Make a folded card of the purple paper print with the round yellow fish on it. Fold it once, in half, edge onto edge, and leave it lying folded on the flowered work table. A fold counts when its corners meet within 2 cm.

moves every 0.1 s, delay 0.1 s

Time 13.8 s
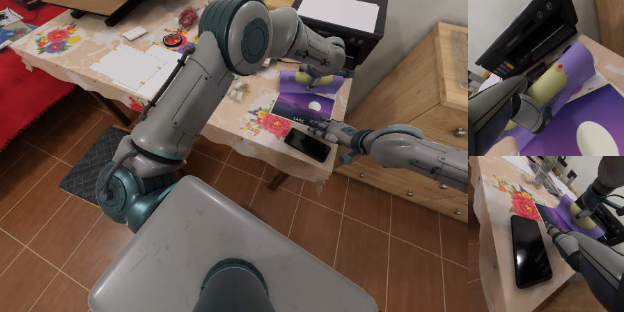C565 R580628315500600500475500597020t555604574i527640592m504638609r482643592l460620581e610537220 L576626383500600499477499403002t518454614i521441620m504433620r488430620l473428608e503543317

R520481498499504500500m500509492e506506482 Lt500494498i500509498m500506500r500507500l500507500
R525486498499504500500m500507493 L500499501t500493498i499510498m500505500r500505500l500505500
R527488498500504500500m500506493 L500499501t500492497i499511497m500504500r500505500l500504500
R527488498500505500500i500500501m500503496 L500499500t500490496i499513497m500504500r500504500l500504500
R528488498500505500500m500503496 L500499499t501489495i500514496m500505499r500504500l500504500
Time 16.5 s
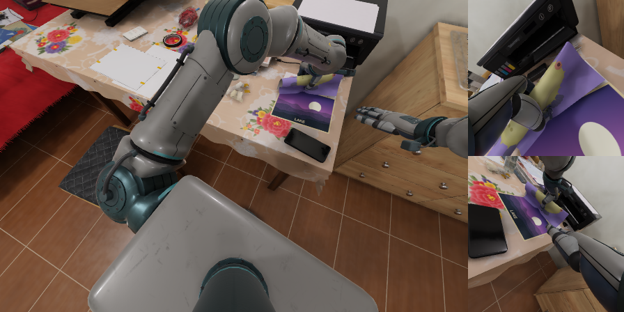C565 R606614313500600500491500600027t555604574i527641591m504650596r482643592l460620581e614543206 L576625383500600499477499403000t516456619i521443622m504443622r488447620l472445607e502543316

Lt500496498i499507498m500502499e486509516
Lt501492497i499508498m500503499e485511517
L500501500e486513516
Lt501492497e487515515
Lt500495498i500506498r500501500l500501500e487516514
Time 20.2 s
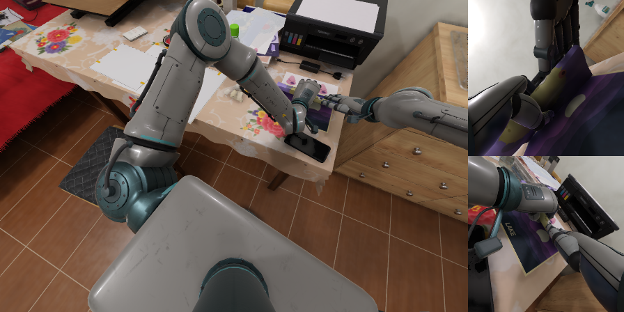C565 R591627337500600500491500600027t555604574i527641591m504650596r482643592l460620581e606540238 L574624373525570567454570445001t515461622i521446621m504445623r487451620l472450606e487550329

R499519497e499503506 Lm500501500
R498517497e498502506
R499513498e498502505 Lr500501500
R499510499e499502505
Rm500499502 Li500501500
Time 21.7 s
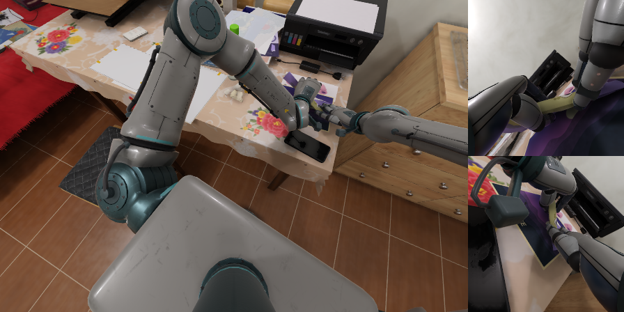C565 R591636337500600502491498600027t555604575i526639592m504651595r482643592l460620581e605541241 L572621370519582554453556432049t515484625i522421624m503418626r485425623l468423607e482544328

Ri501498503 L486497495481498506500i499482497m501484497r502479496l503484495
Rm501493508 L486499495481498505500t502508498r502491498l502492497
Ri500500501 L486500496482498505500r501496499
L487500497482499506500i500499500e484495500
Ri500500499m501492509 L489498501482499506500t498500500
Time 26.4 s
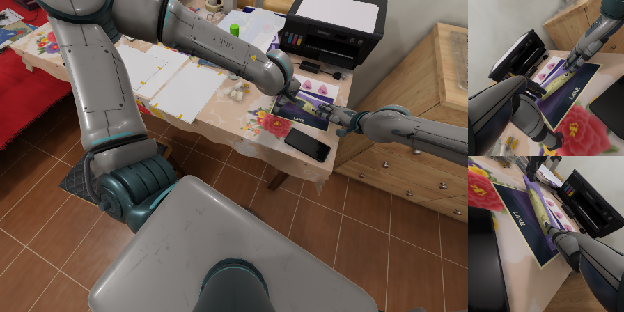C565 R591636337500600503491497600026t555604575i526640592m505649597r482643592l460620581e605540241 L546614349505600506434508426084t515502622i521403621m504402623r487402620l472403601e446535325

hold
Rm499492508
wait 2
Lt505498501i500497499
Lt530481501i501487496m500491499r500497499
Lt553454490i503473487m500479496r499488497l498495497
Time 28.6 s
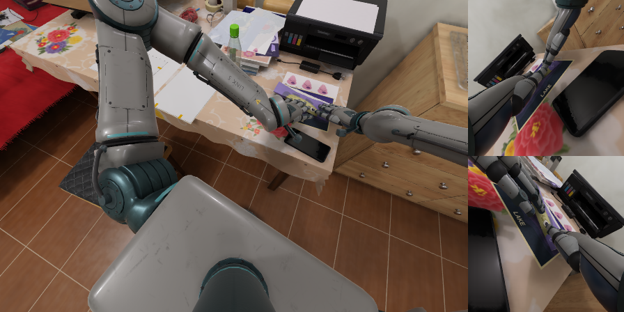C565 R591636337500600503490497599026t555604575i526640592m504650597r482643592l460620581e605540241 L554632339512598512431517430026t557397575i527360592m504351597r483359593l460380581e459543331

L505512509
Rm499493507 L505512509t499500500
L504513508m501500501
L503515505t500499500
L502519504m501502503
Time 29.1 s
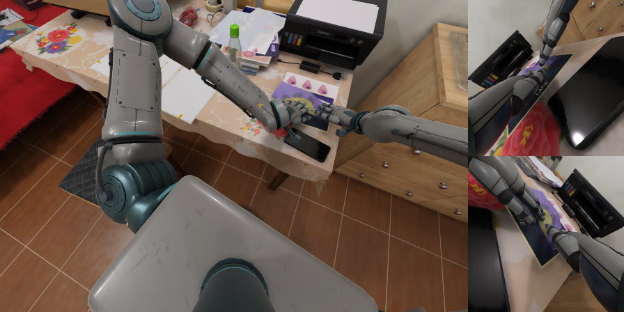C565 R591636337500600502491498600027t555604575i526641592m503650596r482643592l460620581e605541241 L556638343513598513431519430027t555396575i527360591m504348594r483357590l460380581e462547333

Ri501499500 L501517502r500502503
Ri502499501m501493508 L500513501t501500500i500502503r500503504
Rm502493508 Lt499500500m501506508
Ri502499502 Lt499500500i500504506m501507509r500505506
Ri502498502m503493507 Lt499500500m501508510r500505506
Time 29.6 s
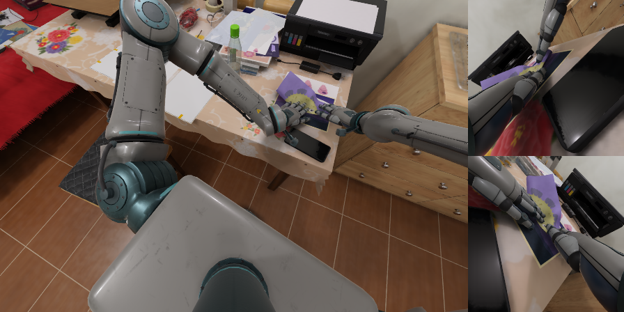C565 R591636337500600502491498600027t555604575i526641591m503649597r482643592l460620581e605541241 L557640344516597516431522431030t557397574i527357589m504346591r482356589l460380581e463550335

Ri502498502 Li500505506m501509511r500505507
Lt498499500i500505506m501510512r500505507
Ri502498502m503494507 Lt501500500m501510512r500506507
Li500505506m501511512
Rm503494507 Lt501500500i500505506m501511512
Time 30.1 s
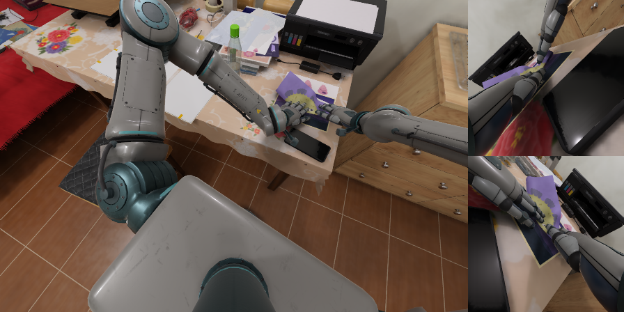C565 R591636337500600502491498600026t555604575i527640591m503649597r482643592l460620581e605540241 L557640345516597517432523431028t556396574i527359591m504347593r482358592l460380581e463550335

Rm503494507 Lt499500500i500505506m501512513
Lt501500500i500505506
L497508499t498499500m502512513r500505506
Ri501498503m504494506 L497496499t495498500m502513514
L497482498t497499500i500505505r500505505
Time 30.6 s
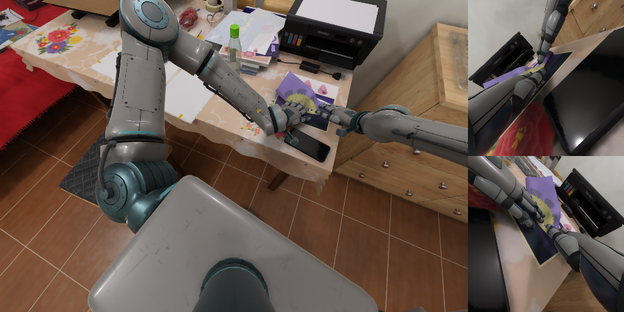C565 R591636337500600503491497600026t555604575i528640592m504649597r482643592l460620581e605540241 L557639345515597516431522431026t556396574i527360593m504349596r483359594l460380581e462548334

L494470497m501511511
Ri499499502m501494507 L487466498t502501500i500498498m500505505r500497497
Ri499499501 L474476502i500496495m499495495r500495495
L466488505i500496496m499490490
Ri499500500m501494507 L470494505m499492492
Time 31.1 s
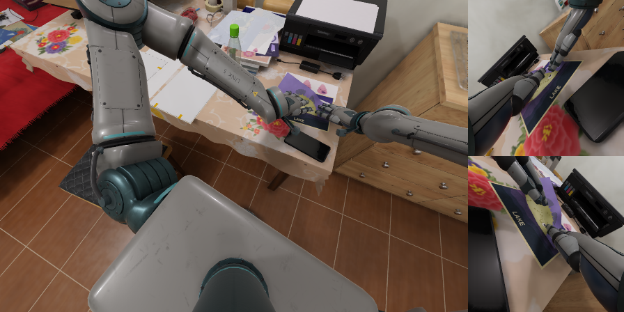C565 R591636337500600503491497600026t555604575i528640593m505650597r482643592l460620581e605540241 L546625344513598513431518430023t555396574i527361593m505355603r482359594l460380581e447540328

Ri499500499 L479497504m499495494r500499498
Ri499501499m501494507 L490499502r500500499
Li500499499
Ri500501499
Rm500493508
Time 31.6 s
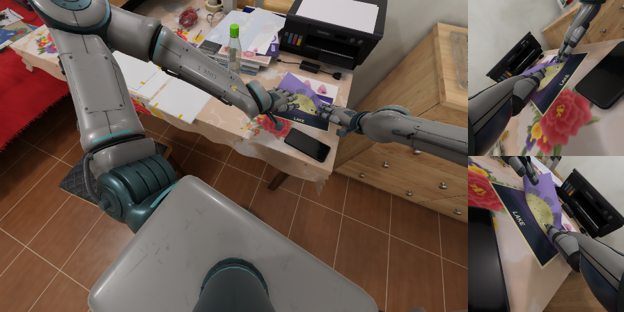C565 R591636337500600503491497600027t555604575i527641592m505650596r482643592l460620581e605540241 L540624344512598512431517430026t555396574i527359592m504350597r482359592l460380581e440541327

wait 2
Rm500493507
hold
L498507507
L492517519
Rm500492508 L492522522
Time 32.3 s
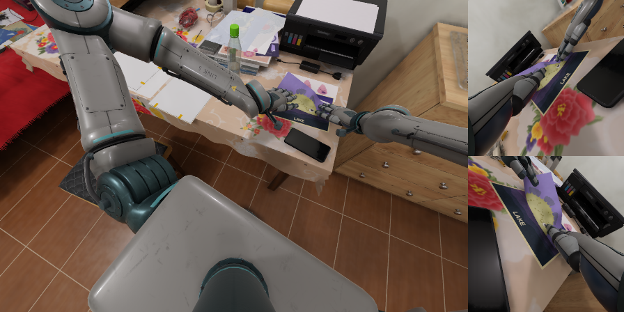C565 R591636337500600502491498600027t555604575i527641591m505650596r482643592l460620581e605540241 L538629350512599512431517430026t555396574i527359591m504350597r482359592l460380581e439543327

L497520514
L501518506
L503516503
Rm501493509 L502514503
L502513503
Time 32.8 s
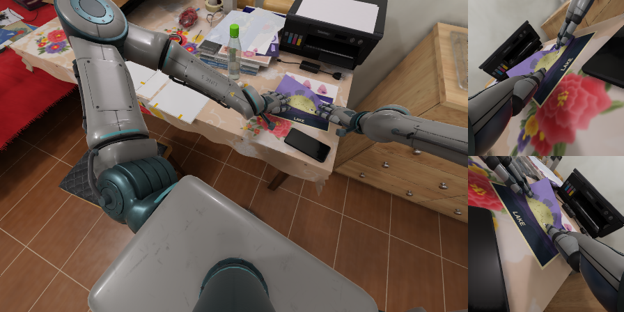C565 R591636337500600503491497600027t555604575i527641591m504650596r482643592l460620581e605540241 L539637353512598512431517430027t555396574i527359591m504350596r482359592l460380581e441549331

L502513502
L501514502
Rm501492508 L500514501m502503504r500500501
Lm502504506
Rm501493507 Li500502503m502506508r500503504
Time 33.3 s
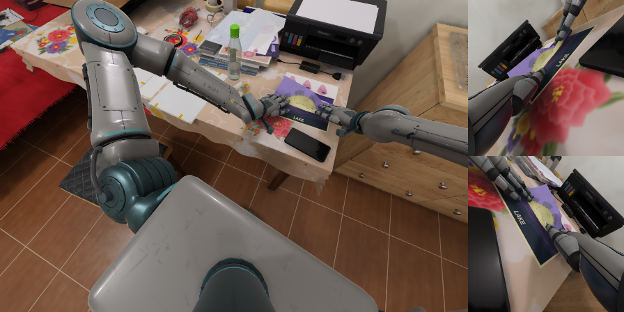C565 R591636337500600503491497600027t555604575i527641591m504650597r482643592l460620581e605540241 L539640354515598515432521430030t555396574i527357588m503346591r482356589l460380581e442553333

Li500503504m502507509
Rm502493508 Li500504504m503508510r500504505
Li500504504m503509511r500504506
Li500505506m503509511r500505506
Rm502492508 L500509500i500505506m503510512
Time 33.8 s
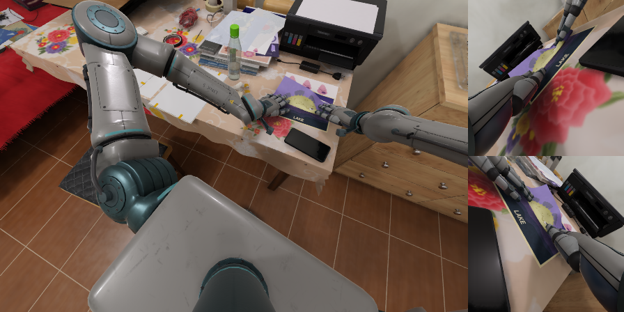C565 R591636337500600503491497600027t555604575i527641591m504650597r482643592l460620581e605540241 L540640354515598516432522430028t555396574i527359590m503347593r482357591l460380581e442553333

Li500505506m503510512
Lm504510512r500505505
Li500505505m504511512
Li500505505r500504505
Re507510497 Lm504511512
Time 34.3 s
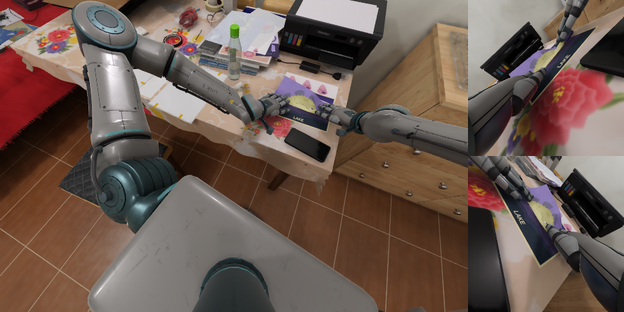C565 R591636337500600502491498600027t555604575i527641591m504650597r482643592l460620581e605541241 L540639354516597517432523431027t555396574i527360592m504349595r483359593l460380581e442553333

Re513518494 Li499505506m504511512
Re515521492 Li499504505
R501502500m503493508e513519492 Lm504512512
R501489501e508509492 Lm504512512
R501476501e503497491
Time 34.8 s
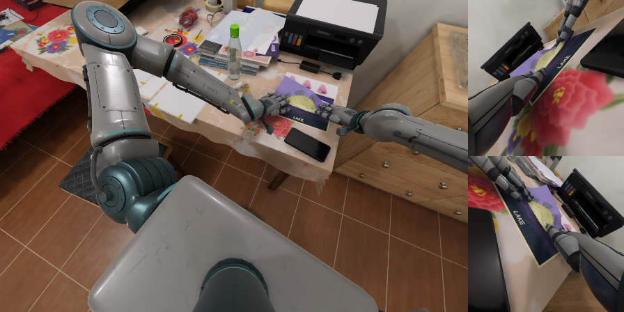C565 R591634337500600501491499600025t555604575i527641591m505646602r482643592l460620581e611547236 L540639354516597517432523430026t555396574i527361593m504349596r483359594l460380581e441553333

R497468499499501500500m501499501e499488489 Li499503504m504512513
R492469495501503500500m499505495e495482488 Lm504513513r500503503
R485483491503508500500m498506493e489474491
R480496488505511500500e483469496
R476503485506512500500m499502497e485476497 Lr499502502
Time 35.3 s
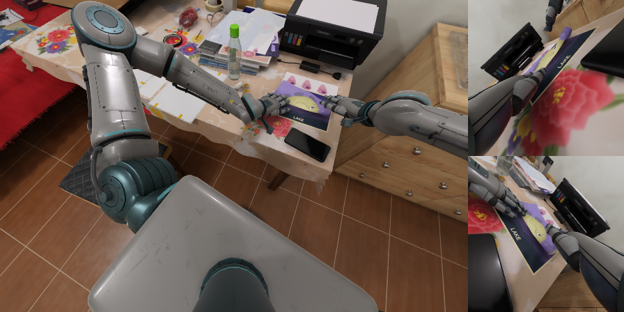C565 R585622333501600506501494600026t555604575i527641591m505649598r482643592l460620581e607536231 L540639354516597517432523431026t555396574i527361593m504350596r483359594l460380581e441553333

R477505485506512500500e495491496
R483504489504510500500 Lm504514513
R488502494503507501500 Li498502503m505514514
R494502498 Lm505514514
Lr499501502
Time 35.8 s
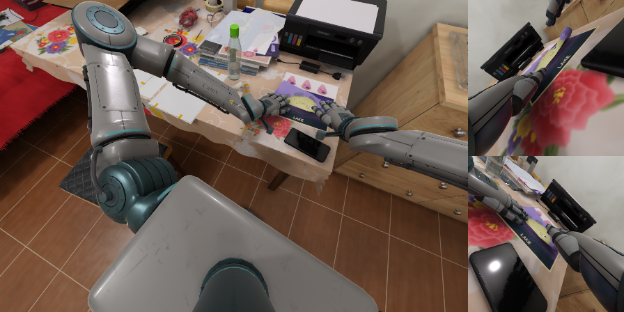C565 R577623327503599514517486598027t555604575i527641591m504650597r482643592l460620581e606535230 L540639354516597517432523431027t555396574i527360593m504349595r483359593l460380581e441553333

R500502501500500500500 Li499502502
Lm505515515
Li499501501r500502501
hold
R501504503500502500500 Lm505516515
R499511509500509500500 Li499501501m505516516r499501501
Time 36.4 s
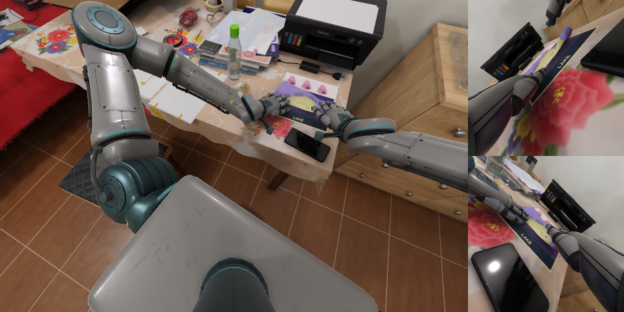C565 R576623327503599514518486597027t555604575i527641591m504650597r482643592l460620581e606535230 L540639354516597517432523431027t555396574i527360592m504349596r482359593l460380581e441553333

R498518513501513500500
R499521511501509500500 Lr500501500
R501521505 Li499501500m505517516
R502520502
R502519501 Li499502501
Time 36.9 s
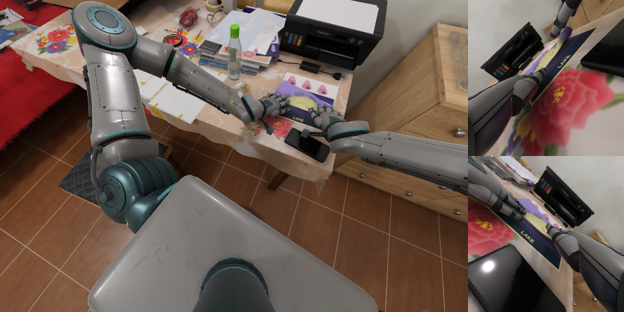C565 R576632331505599515530485594027t555604575i527641591m504650597r482643592l460620581e606541240 L540639354516597517432523430027t555396574i526360592m504349596r482359593l460380581e441553333

R501517502 Lm505518517
R501516501 Li500502502r500501501
R501515501
R501513501 Li500501502r500501502
R500509501m500498503
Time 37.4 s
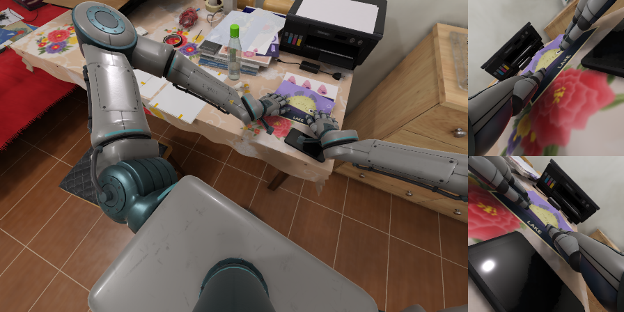C565 R576640331505599516530484594028t555604575i527641591m504652593r482643591l460620581e607546243 L540639354516597517432523430026t555396574i526361592m505349596r482359593l460380581e442553333

Lm504519517r500501501
Rm500496506r500499501 Lm504519518r500500501
Ri500498501m501495507
Rm501494508r500497503 Li501501501
Ri500497503m501493508 Lr500501500
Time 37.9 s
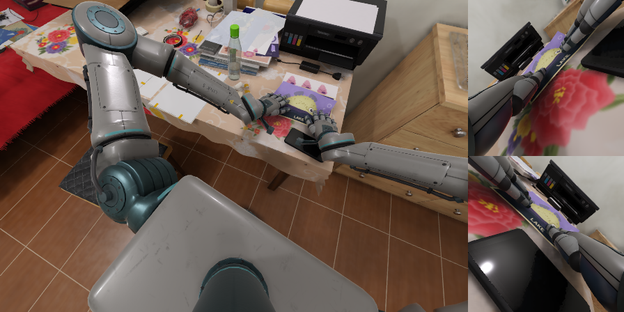C565 R576641332506598517530482594028t555604575i527641591m504653593r482642591l460620581e608547243 L540639355516597517432523430026t555396574i526360593m505349596r482359593l460380581e442553333

R501505500497500501500m501493508r500497503 Lm504520518r499500499
R501501501 L499506498r499499498
R501486502i500498503m501493509 L499491500
R501470502m501493508 L500475501i500499500r500501500
R499455500i500501500m501498502r500501500 L500459499r501501501
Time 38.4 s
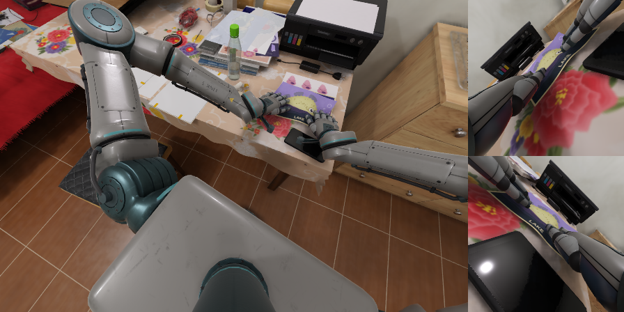C565 R576636331505599516530483594024t555604575i527639594m505647601r482640594l460620581e606542240 L539636354514598515432521430021t555396574i527361593m508358605r482358592l460380581e440548330

R499449498i500502498m500503496 L498449498i500499499m499501501
R502450497m500504495r500501499 L494448499m497486488
R510456497m499503496 L491454501i500499499m496485487e480483480
R528469495i500501499 L486466503m497488488
R540481493i500499500 L485480503i500499499
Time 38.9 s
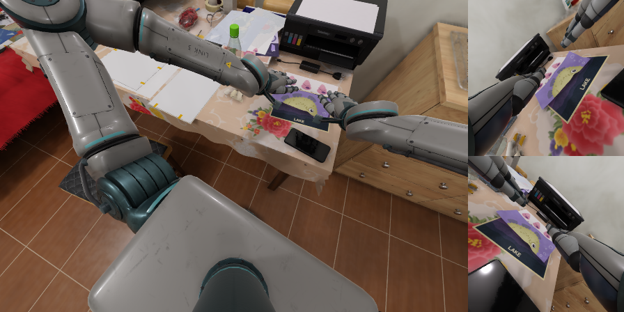C565 R579611330505599515530484594026t555604575i527640592m505649597r482641593l460620581e603529226 L536610354513598513431518430024t556396574i527360592m505354602r483359593l460380581e431537320

R537489494i500499500 L492491502
R525494496e509507485 Lm500499499
R512497498i500501500e506505492
Ri500500501e502502498
Ri500501500
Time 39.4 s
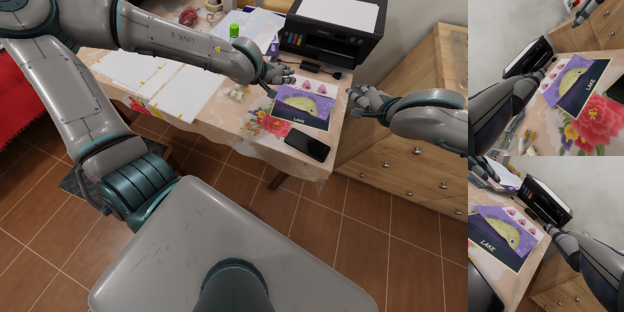C565 R593606328505599515530485594026t555604575i527640592m504649597r482641593l460620581e606532219 L533607354512599512431517430027t555396574i527359591m504350597r483359593l460380581e428537318

hold
L500500500
hold
Ri500500499 L499500499
hold
L500500499
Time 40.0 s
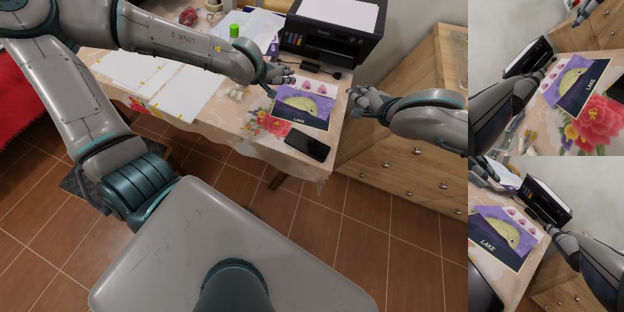C565 R593606328505599515530485594026t555604575i527641592m504649597r482641593l460620581e606531219 L533607354512599512431517430027t555396574i527359591m504350597r483359593l460380581e428537318

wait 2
L500500500
Rt506497502i500498503m500500501
Rt520477514i498488512m500492508r501497503
Rt519448533i496478520m500481517r502491510l502496505
Rt493423543i495471521m500470520r503481518l506491510
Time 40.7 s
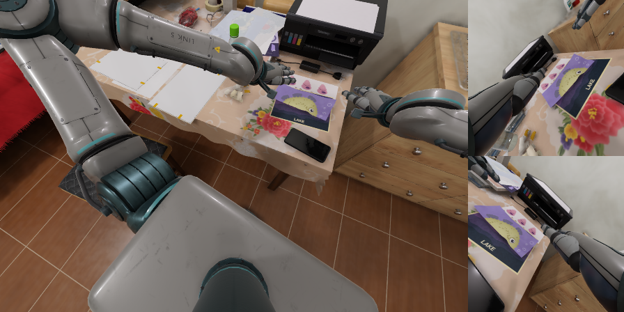C565 R593607328505599515530485594038t574582589i525629604m504641606r483638597l461619583e606532219 L533607354512599512431517430027t555396574i527359591m504350597r483359593l460380581e428537318

Rt449412535m500471516r504472521l509485514
Rt448437516i498485507m500478509l508489509
Rt461467501i499492503m500485504r502485508
Rt486485497i500495502r501493503l503495503
Rt491496497i500496502m500493501r500494502l502495503
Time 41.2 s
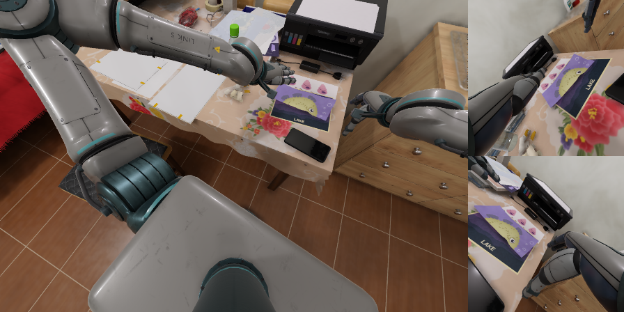C565 R593607328505599515530485594093t520494624i521604618m504606622r487608619l471604597e606532219 L533607354512599512431517430027t555396574i527359591m504350597r483359593l460380581e428537318

R499501506t495508498i500489504m500487501r500486501l502489506
R496503514499501501500m500487500r500488500
R494504520497501501500t499510500i500490503m500489500r500490499l500494503
R493504524496501501500t500511500i500489502m500489500r500491499l500495502
R492504525497501501500t500511500i500488501m500488500r500489500l500495502
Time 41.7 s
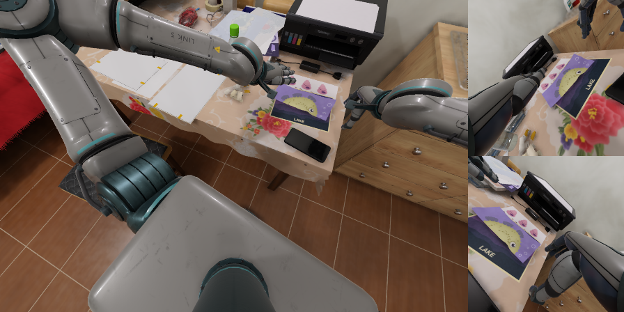C565 R591608336504599511532489594070t515505622i521590623m504589623r488591619l472593603e603530229 L533607354512599512431517430027t555396574i527359591m504350597r483359593l460380581e428537318

R493505524497502501500t500509500i500488501m500488500r500488500l500495502
R494508524497502501500t500506500i500491500m500488500r500488500l500495502
R495511524497502501500t500505500i500493500m500487500r500488500l500493502
R498515521496502501500t500505500m500494500r500489500l500492502
R500517519496502502500t500506500i500492500m500495500r500495500l500491502
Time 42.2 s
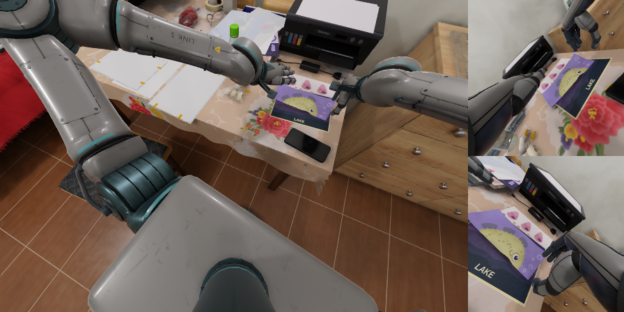C565 R588614349501600502535497593040t515517622i521574623m504571623r488570620l472581606e597534244 L533607354512599512431517430027t555396574i527359591m504350597r483359593l460380581e428537318

R501516516497501501500t500507500r500497500l500492501
R501512511498501501500t500508500l501491501e499512513
R501507506t500502499i500496499m500498499e501508507
Rt500500499i500499500m499500500e500503502
Rt500503500
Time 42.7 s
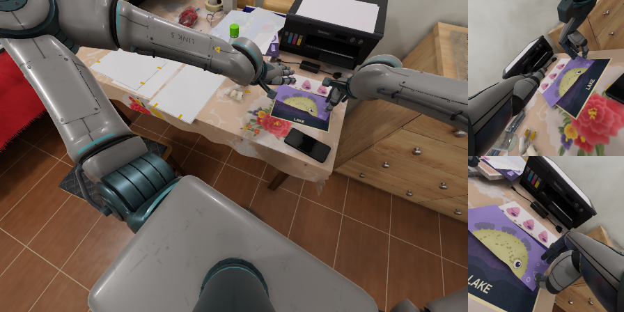C565 R588619353500600500537500593029t515523622i521567623m504568623r488569620l473571608e596538251 L533607354512599512431517430027t555396574i527359591m504350597r483359593l460380581e428537318

Ri500501500
hold
hold
R501504501t499502500i500499500m501498500r500498500l500498500
R502509501
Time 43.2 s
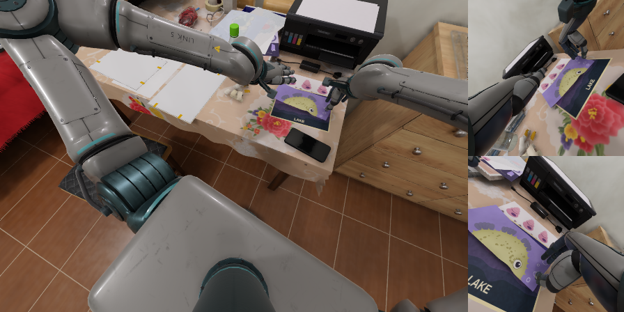C565 R588620354500600500537500593025t515528622i521567623m504567623r488568620l473570608e596539251 L533607354512599512431517430027t555396574i527359591m504350597r483359593l460380581e428537318

R503513501
R503514501
R502514501
R501512500
R500509500
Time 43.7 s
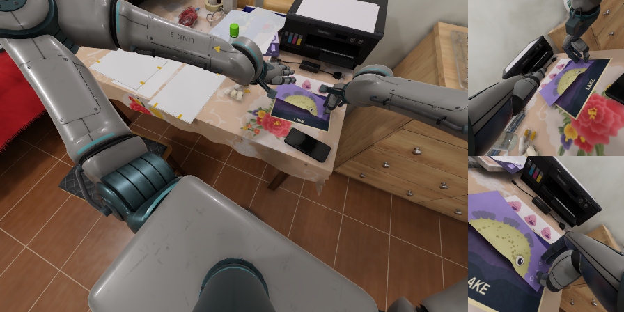C565 R589626354500600500537500593023t515529622i521567623m504566623r488567620l473569608e596541253 L533607354512599512431517430027t555396574i527359591m504350597r483359593l460380581e428537318

R500507500
R500506500e502504502
R500504500
Rt501500500
Rm499500500
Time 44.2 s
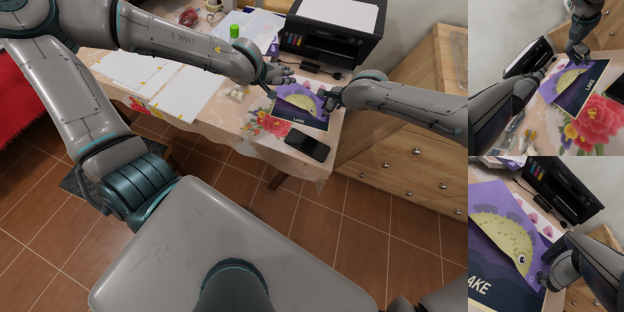C565 R589628354500600500537500593023t514529622i521567623m504566623r488567620l473569608e597543254 L533607354512599512431517430027t555396574i527359591m504350597r483359593l460380581e428537318

R500504500
Rm499501500
hold
hold
Rm500501500
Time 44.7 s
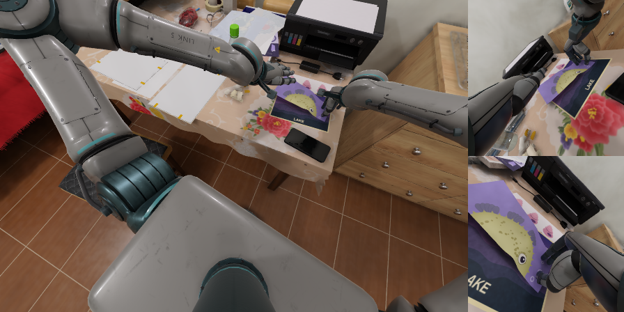C565 R589628354500600500537500593023t515529621i521567623m504566623r488567620l473569608e597543254 L533607354512599512431517430027t555396574i527359591m504350597r483359593l460380581e428537318

Rt502499500
Rm501501500
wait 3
Rt502499501
L502501500
L513504493
L526508484
Rt502499501 L537512477
L542514474
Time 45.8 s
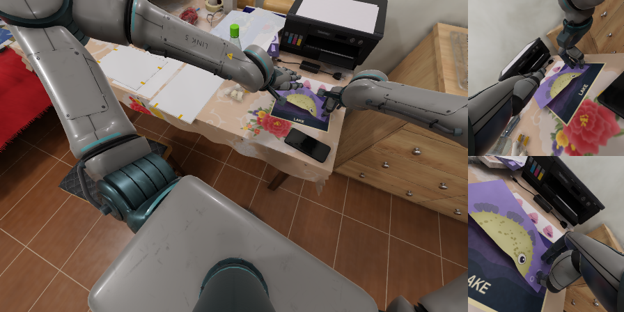C565 R589628354500600500537500593023t515529622i521567623m504567623r488567620l473569608e597543254 L545611347512599512431517430027t555396574i527359591m504350597r483359593l460380581e440532321

L538524476
R500504500 L532534481
Rm499500500 L522538490
L513537497
L505530500
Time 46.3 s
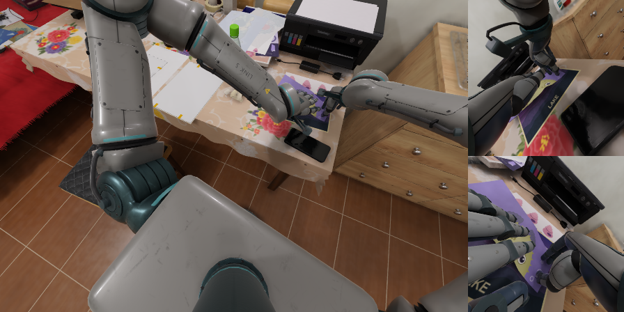C565 R589628354500600500537500593023t515529622i521567623m504567623r488567620l473569608e597542254 L558628340512599512431517430027t555396574i527359591m504350597r483359593l460380581e463535327

Rt501498501 L501524501
L500519502
L499517502
L498516502
L498515502
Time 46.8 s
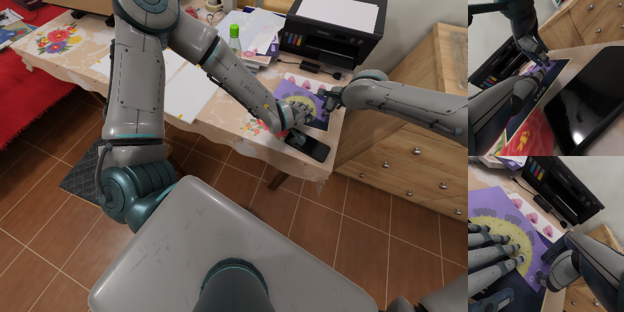C565 R589628354500600500537500593023t515529622i521567623m503567623r488567620l473569608e597543254 L558638340512598512431517430027t555396574i527359591m505349596r483359593l460380581e467542331

L498514502
L498514502
L498512502m499504505
Lm499505507
Rt501497501 Li499502503m499506508r499503504
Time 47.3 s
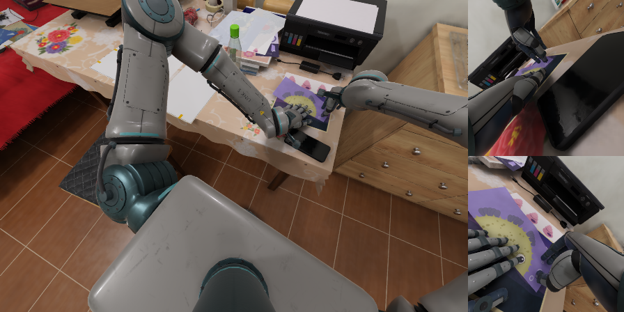C565 R589628354500600500537500593022t515529622i521567623m503567623r488567620l473569608e597543254 L558640341515598515431521431030t555396574i527357589m505346591r483356589l460380581e467546333

Li499503503m499508509r499504505
Li499503504r499504506
Rt501496500 Li499505505m498509511
Rt500501500i500496499m501496500r500496500l500496500 Lm498509512r499505506
Rt500509498i500493499m501498500r500494500l500494500 Li499505505m498510512r499504505
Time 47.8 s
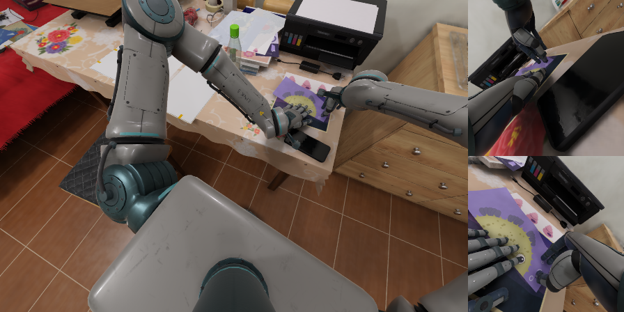C565 R589628354500600500537500593021t515529622i521565623m504565623r488565620l473567608e597543254 L558640341515598516431522431028t555396574i527359591m505347593r482357591l460380581e467546333

Rt502520493i500488497m500496498 Li499505505m498511512
Rt503529487i499484496m500493497r500497500l500497500 Li500505506m498510511r500504505
Rt502520491i499489497r500498500l500498500 Li500504505m498511512
Rt501507497i500494498m500496499r500498500l500498500 Lm498511512
Rt499484506i501506501m500502502r500503500l500503500 Li500504505m498512512r500503503
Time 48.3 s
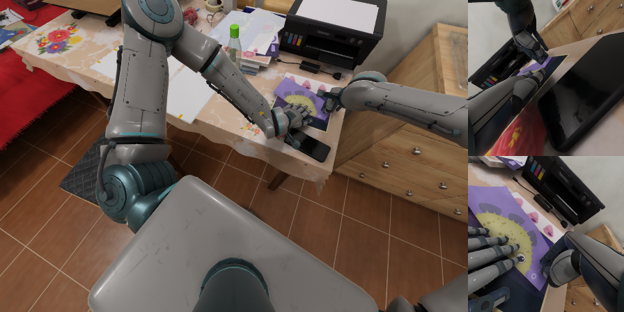C565 R589629354500600500537500593000t516548616i520557621m504559620r488560620l473562608e597543254 L558639341516597516431523431027t555396574i527360592m505349595r482358593l460380581e466546333

Ri501507502m500504503l500503500 Lm498512513
Rt499487505i500508502r500503500 Li500503504r500504503
Ri500504501 Lm498512513
R501502501t500493503m500504502 L501501501500500500500m498513513
Rt500492503m500505502 Lr500504504
